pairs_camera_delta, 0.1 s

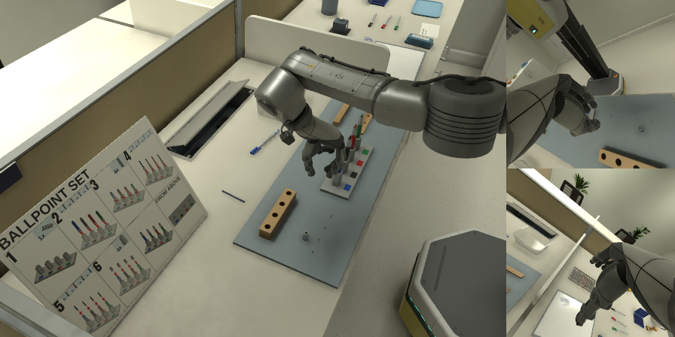R 475 -623 1309, 0 73 69, -89 -32 33, 104, tips 9 -10 133, 25 112 135, 7 113 135, -11 113 131. L 155 5 995, -2 73 68, -99 8 -11, 23, tips 15 -31 135, 26 -71 136, 6 -70 135, -11 -43 71. Base. Camera 865, 1 -73 -69

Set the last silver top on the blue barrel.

R: position x=+0 y=+0 z=+0 rotation rx=+0.0 ry=+0.1 rz=+0.0 | L: position x=-24 y=+64 z=+3 rotation rx=+0.6 ry=-15.2 rz=-16.6 grip=-1 thumb thumb_x=+0 thumb_y=+0 thumb_z=+0 index index_x=+0 index_y=+1 index_z=+0 ring ring_x=+0 ring_y=+0 ring_z=-1 | base forward=+0 left=+0 turn_left=+0.0
